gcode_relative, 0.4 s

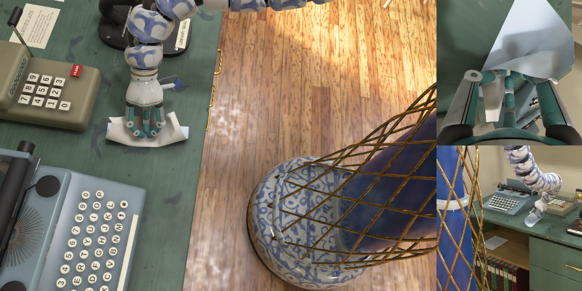R 701 47 809, -8 53 -84, -13 83 54, 8, tips 0 -14 145, 10 5 144, -9 6 145. Camera 575 457 1664, -6 -43 -90, -99 -11 12

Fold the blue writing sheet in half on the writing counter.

G91 G1 X-1.0 Y7.4 Z-2.7 A-11.4 B-1.8 C0.2 S15.0
M100 (thumb) 0.0 -7.2 3.8
M100 (index) 10.2 6.1 5.4
M100 (middle) -10.1 5.1 5.4
